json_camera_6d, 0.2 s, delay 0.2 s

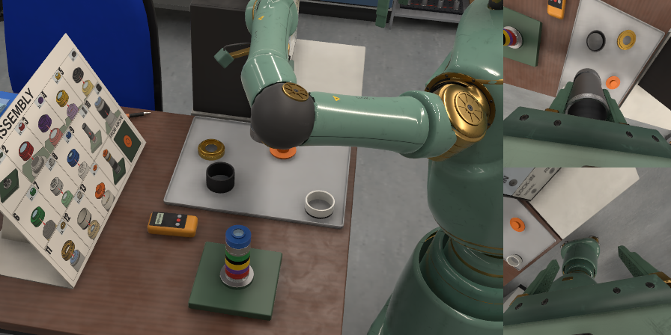R 309 -346 1538, -3 74 67, 54 -55 63, 110. L 28 -105 1343, -3 73 68, 4 -68 74, 51. Base. Camera 1032, 3 -74 -67
{"right": {"position": [0.309, -0.346, 1.538], "rotation": [-0.838, -0.384, 0.387, 0.544, -0.552, 0.631], "gripper": 0.110}, "left": {"position": [0.028, -0.105, 1.343], "rotation": [-0.999, -0.052, 0.011, 0.043, -0.677, 0.735], "gripper": 0.051}, "base": [0.000, 0.000, 0.000]}

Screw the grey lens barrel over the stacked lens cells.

{"right": {"position": [0.309, -0.346, 1.538], "rotation": [-0.838, -0.384, 0.387, 0.544, -0.553, 0.631], "gripper": 0.110}, "left": {"position": [0.014, -0.074, 1.278], "rotation": [-0.977, 0.121, -0.176, -0.212, -0.664, 0.718], "gripper": 0.045}, "base": [0.000, 0.000, 0.000]}
